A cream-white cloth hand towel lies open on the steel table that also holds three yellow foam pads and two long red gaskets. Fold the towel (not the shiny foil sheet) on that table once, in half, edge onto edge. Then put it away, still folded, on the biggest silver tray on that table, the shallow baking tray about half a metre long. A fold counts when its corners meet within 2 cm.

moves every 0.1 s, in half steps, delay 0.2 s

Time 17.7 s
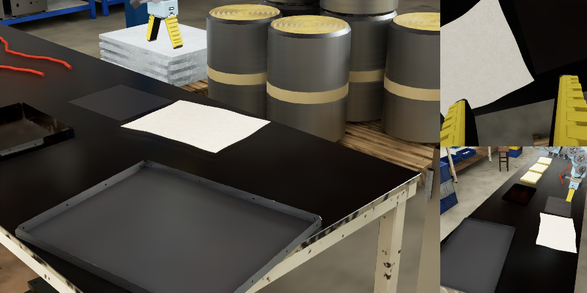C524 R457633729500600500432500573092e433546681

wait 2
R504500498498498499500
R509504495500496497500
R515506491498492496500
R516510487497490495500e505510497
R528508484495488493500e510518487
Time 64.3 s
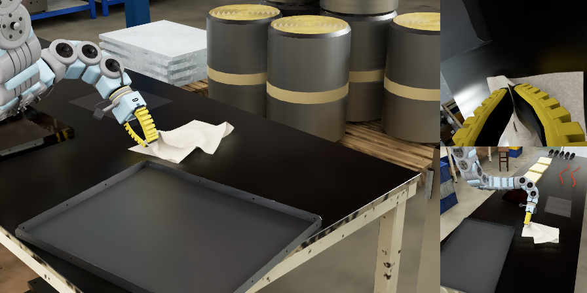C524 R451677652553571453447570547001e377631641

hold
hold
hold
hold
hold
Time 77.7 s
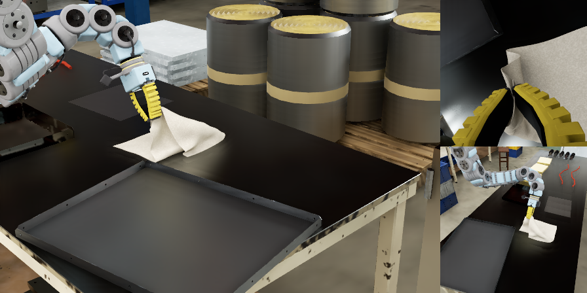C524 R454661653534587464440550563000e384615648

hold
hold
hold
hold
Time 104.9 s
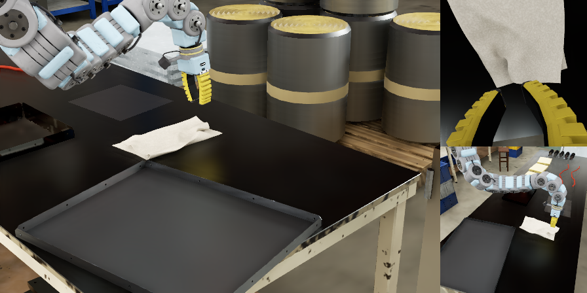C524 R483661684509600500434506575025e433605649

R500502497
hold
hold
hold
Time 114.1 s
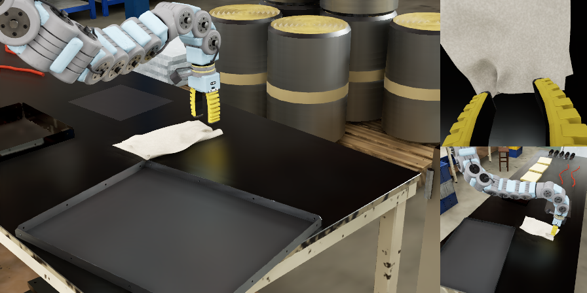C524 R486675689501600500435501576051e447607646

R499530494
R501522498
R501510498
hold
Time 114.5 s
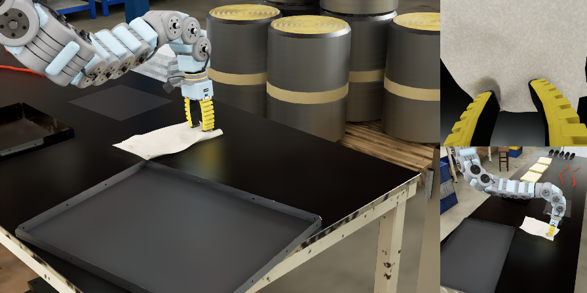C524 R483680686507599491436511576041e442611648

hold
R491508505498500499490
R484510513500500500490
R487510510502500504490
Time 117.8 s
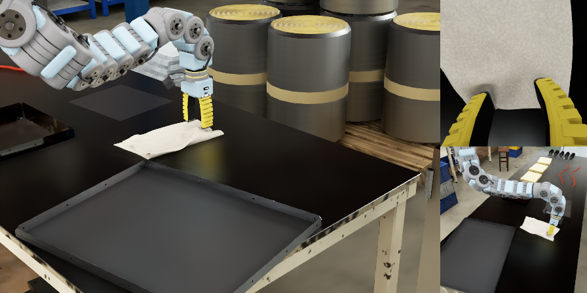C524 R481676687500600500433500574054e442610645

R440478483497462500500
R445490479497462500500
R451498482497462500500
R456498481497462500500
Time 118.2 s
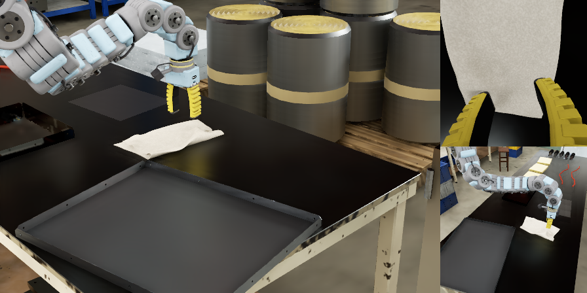C524 R470669684500600502416499554054e427608648

R458500482497462500500
R460502483497462500500
R458502485497462500500
R460500486497462500500
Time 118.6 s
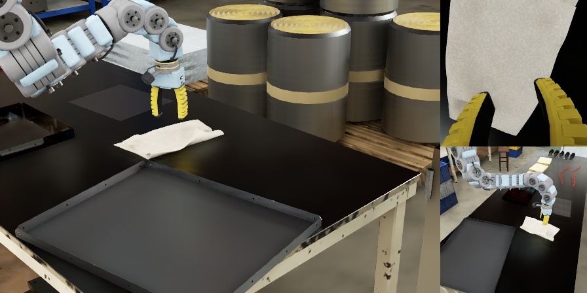C524 R461669680500600501404500528054e414608649

R461500485497464500500
R462500483497464500500
R462502483499462502500
R467502484499462502500
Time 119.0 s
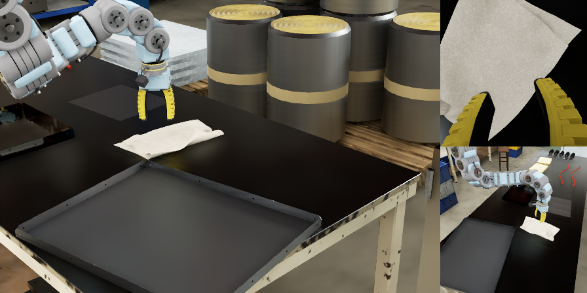C524 R452669676500600501400500500054e404608649

R468502485498464499500e469532494
R468500485498464499500e469532494
R473500486498462499500
R471504485499464502500
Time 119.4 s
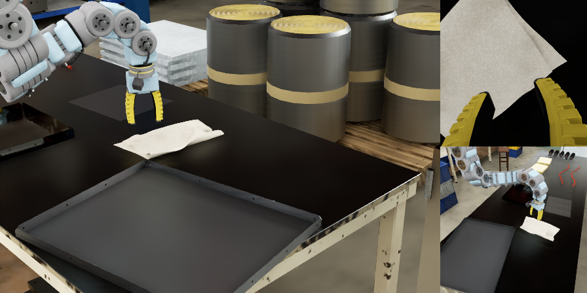C524 R445669673500600501404500472054e395610647

R473502486499464502500
R477502484498464499500
R480502487498466499500
R486502492497480500500
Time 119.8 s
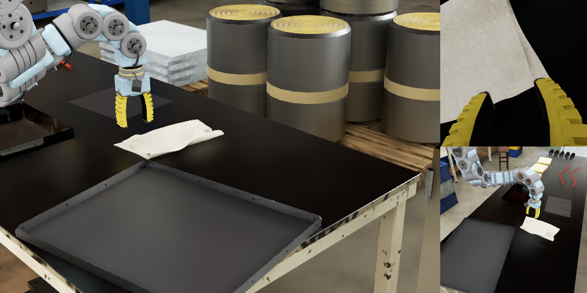C524 R439670669499600501416500446054e389612645

hold
R502500501500498500500
hold
hold
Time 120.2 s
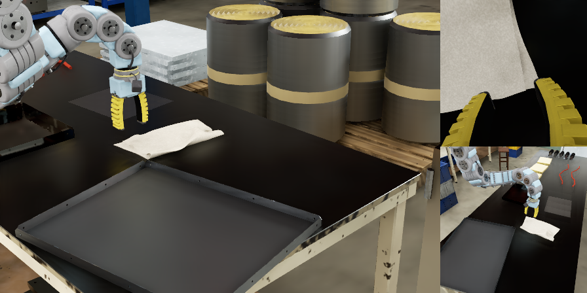C524 R436670668500600500424499435054e386614644

R484510495
R466520491
R459524488e458500482
R463522489e464500484
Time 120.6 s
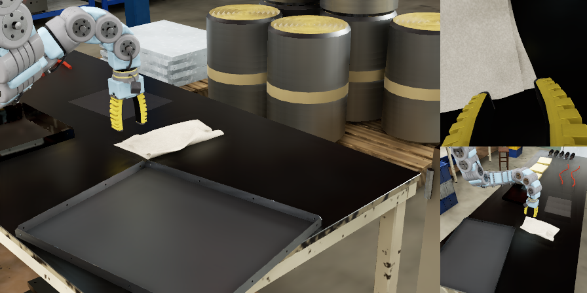C524 R434671667500600500424500435054e385614644

R479512494
R493502499
hold
hold
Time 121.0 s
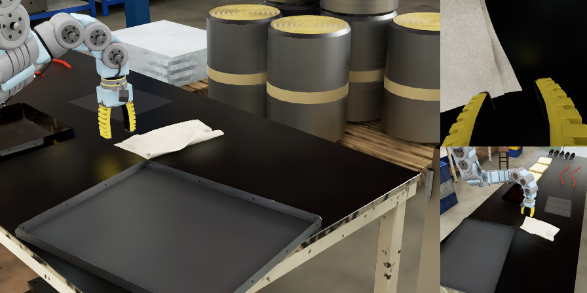C524 R428675665500600500424500435054e378615640

R510520500504500495469e500524487
R518538499507500491500e500544474
R514540496506500492500
R504534498
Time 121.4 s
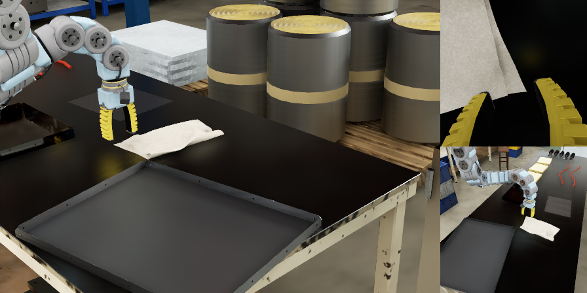C524 R429678666502600502424503435049e378617639

R500518500
hold
R498506499
hold
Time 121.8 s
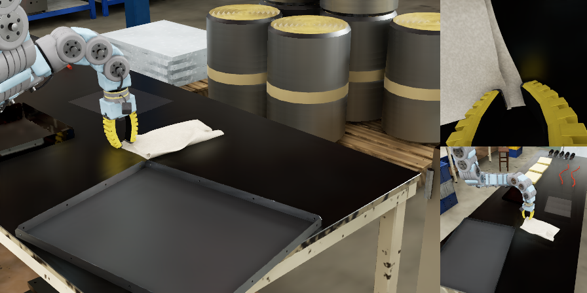C524 R431683665504600504424506435023e378622636

hold
R491506493501500498490
R483508486502500497490
R476508481504500495490
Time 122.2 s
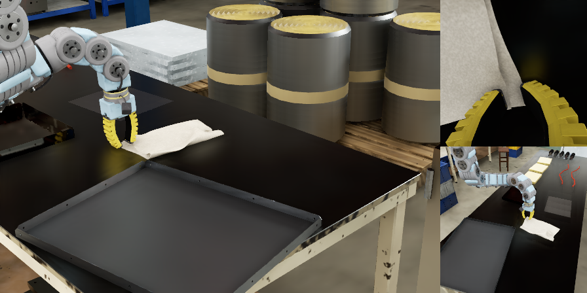C524 R431683665504600504424506435023e378622636

R479508481502500497492
R487508484501500498492
hold
R498506496498500499497
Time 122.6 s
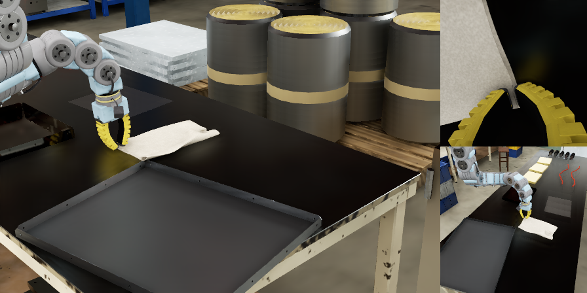C524 R427683662507599507424510435006e372622632

hold
R500504497497500500506
hold
hold
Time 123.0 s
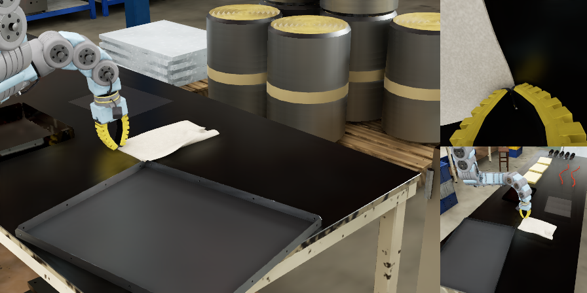C524 R427684662508599507424511435001e371622631

R500504497500502500497
hold
hold
R498504499500500500507
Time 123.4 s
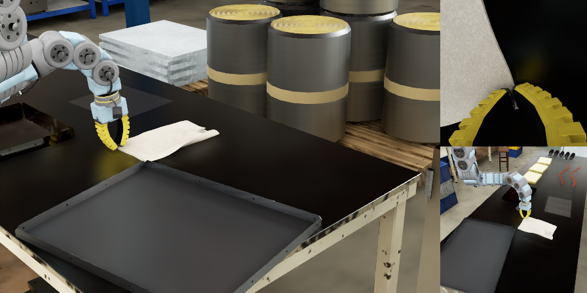C524 R427684662508599507424510436000e371622631

R498500499
R500492497
R500488497
R500492500
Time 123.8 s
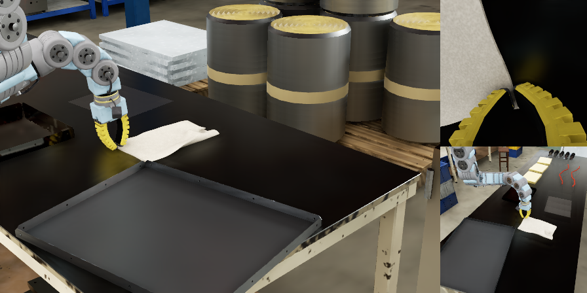C524 R426683662508599507424511436005e371622631

hold
hold
hold
R500476500499502502530
R501456498499508502500
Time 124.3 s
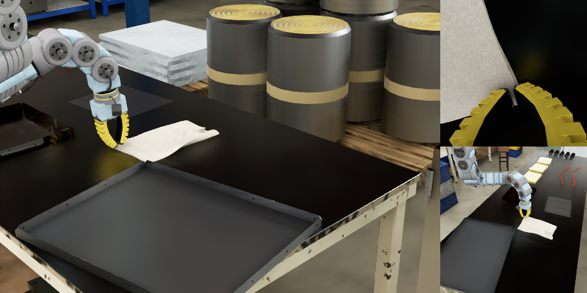C524 R426682662508599507424511436005e371621631

R506464499500520503500
R509480495499532504500e510482516
R513488490498536506500e515482517
R517490488498536506500e519484515
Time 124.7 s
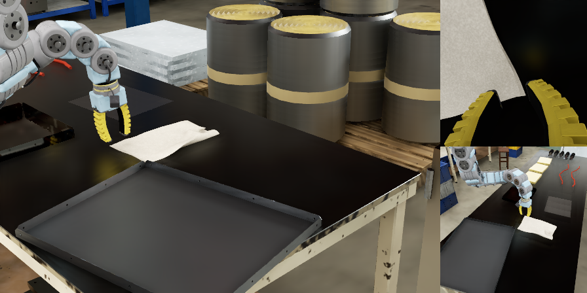C524 R427675661507600506419510442036e371619633

R521492483496536505500
R525494481496536505500
R528496481499536504500
R530496481499536504500
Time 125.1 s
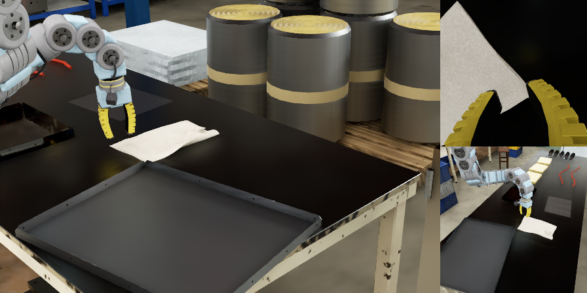C524 R430673659505600503406505466036e375615637

R528496481499536504500
R525498481499536504500
R523498480499536504500
R524498483500536503500
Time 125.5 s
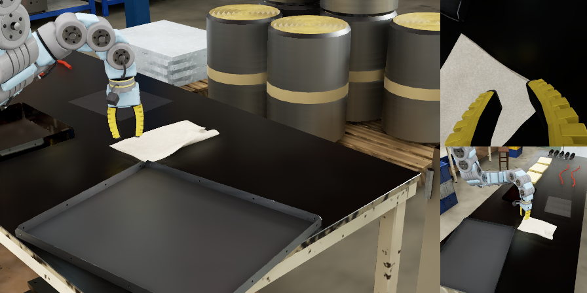C524 R436672655502600501401502490036e382615638

R522500485499536502500
R521500483499536502500e519492502
R522500482500536500500e517490501
R523500480500536500500
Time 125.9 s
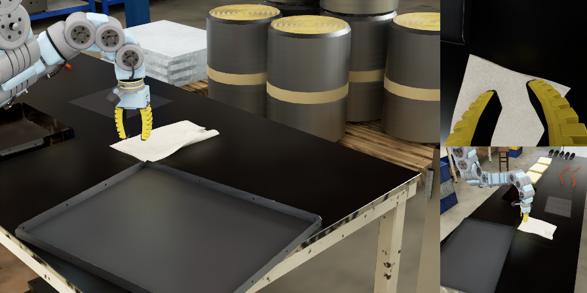C524 R442672650500600500402500521036e387615639

R523500480500536500500
R524498483500536500500
R523500480498538499500
R523500480498538499500
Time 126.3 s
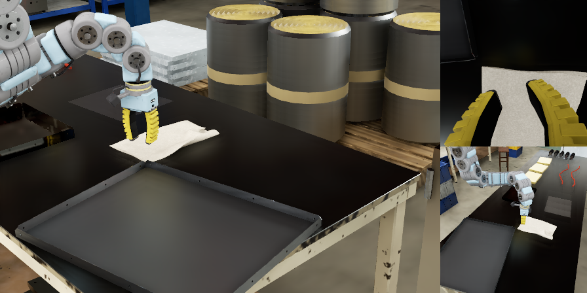C524 R447672646499600501412499548036e391614639

R523500480500536500500
R522500482500532500500
R513500487500520500500
R504500495
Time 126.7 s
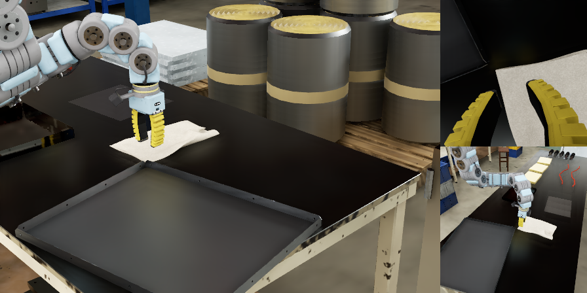C524 R452672642500600500429500571036e396614638

hold
hold
R489516504502498501516
R478534508503496502500e484528485
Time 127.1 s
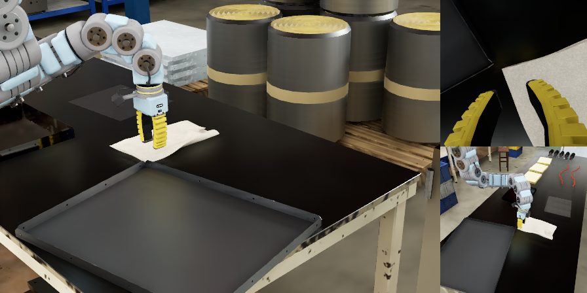C524 R454672641500600500436499577036e398614638

R481542505503494502500
R492542501
R499534502503498500500
R500524503
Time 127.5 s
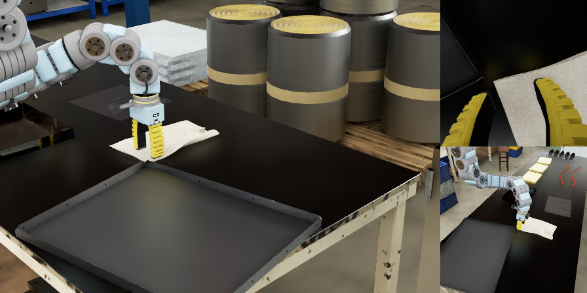C524 R451678642498600502434497575053e396618636

R499512502
hold
R499508502500500500500
hold
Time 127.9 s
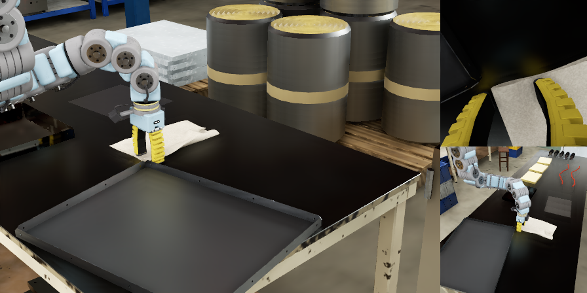C524 R450683642498600503433497574053e395620634

hold
R499508502500500500460
R491508508500500500460
R485508516500498500460
R477510523500498500460
R480508519500500500490e484508500
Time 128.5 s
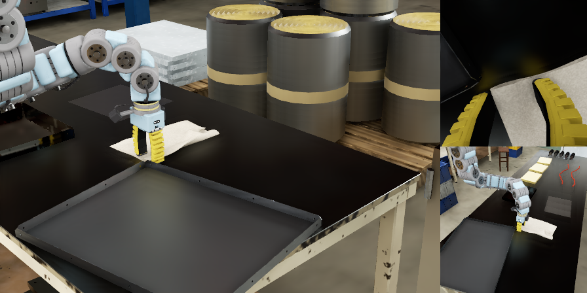C524 R450683642498600503434497575045e395620634

R488506509500500500495
R493506502500500500493
R497506500500500500492
R498504499499500502495
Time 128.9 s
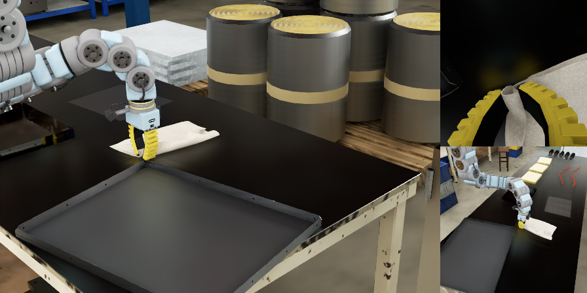C524 R447683646498600503433496574014e392621635

R497504498499500502495
R498506499500500500495
hold
hold
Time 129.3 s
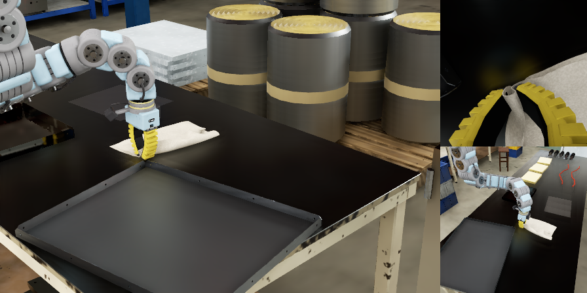C524 R447683646498600503433496575007e392621635

hold
R497500498e498498499
R497486498e498484499
R498470499e500468500
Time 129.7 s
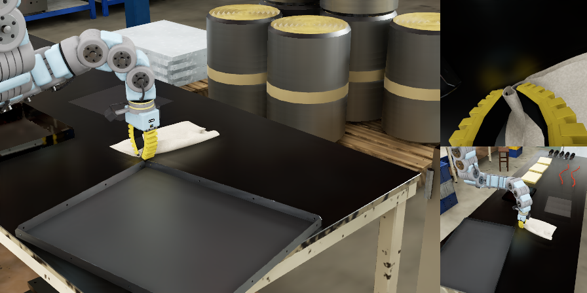C524 R447683646498600504433496575007e392621635

R500458500e500460500
R500458500e500460500
R500468500e500464500
R500484500e500478500
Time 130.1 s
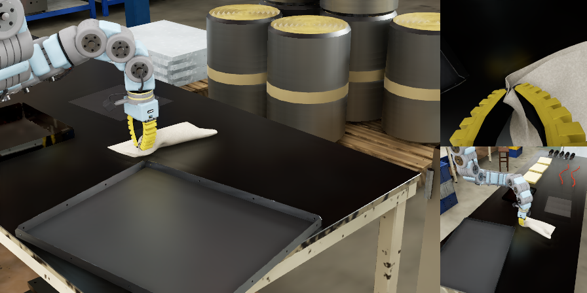C524 R447677646498600503433496575002e392615635

Re501494498
hold
R500498500
hold
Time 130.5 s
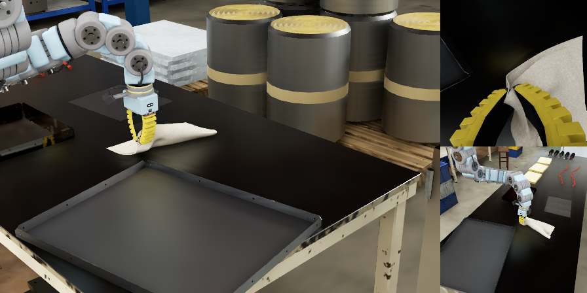C524 R447673646498600503433496574002e392610634

hold
hold
R506496482498492499500
R513494462497484498500
R520492442497478498500e510496490
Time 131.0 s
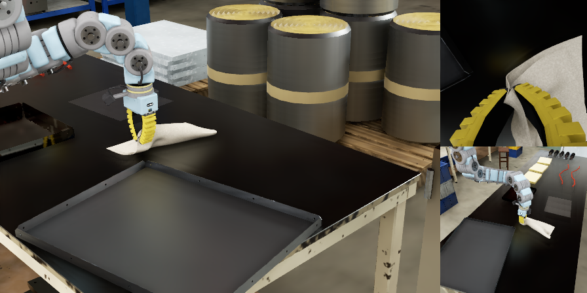C524 R447673646498600503433496574002e392610634

R523492432497474498500e514494488
R528494423497474498500e522498485
R530498414496476499500e528502481
R532500411497480500500e536496483
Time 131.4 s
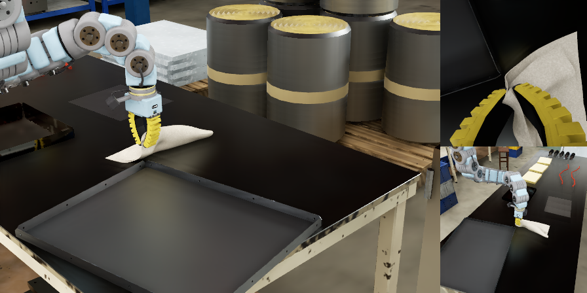C524 R450671637499600502424498565002e394610632

R532500411498482499500e540498481
R534500412498484499500e545508475
R532500411497484500500e551502477
R531500412497482500500e553500475
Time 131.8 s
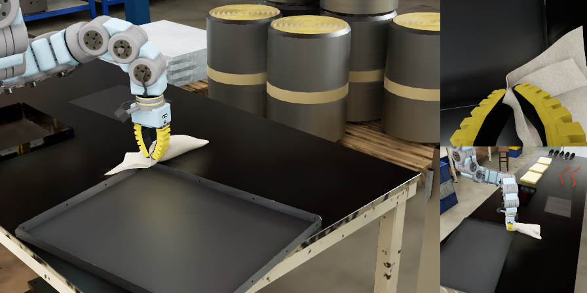C524 R457671615500600501413500549002e402610627

R530500414498484499500e554498474
R525502410498486499500e553502468
R521502409500490500500e553500465
R516500408e554498464
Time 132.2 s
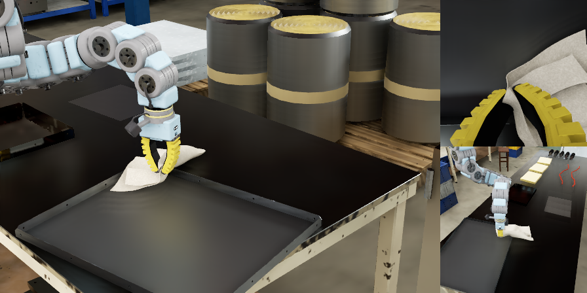C524 R464671596500600500408500538002e414610622

R512500407e549506457
R508502407e546502455
R505502407e546496455
R503502408e544504448
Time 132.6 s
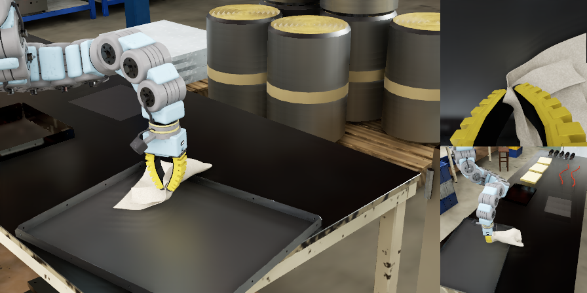C524 R468671575500600501406500534002e426611613

R501502409497502500500e539516441
R499504410e534518438
R503504416498502499500e538508439
R503510418e539496444
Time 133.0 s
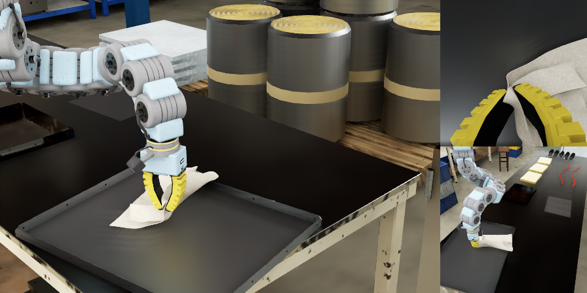C524 R469672555500600500406500534002e436612601

R504518424498504499500e532500446
R502522436
R502520448500502500500
R502514468
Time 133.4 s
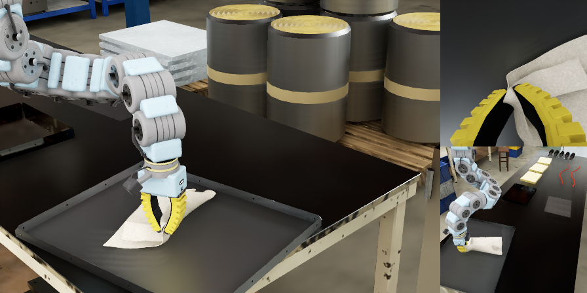C524 R470675537500600500407500536002e444613587

hold
R499500502
hold
hold
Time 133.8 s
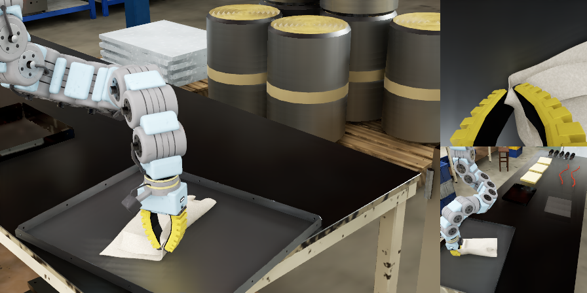C524 R470678529500600500407500537002e446616580

hold
R515502494500500500540
R527504488500500500540
R535504484500500497536
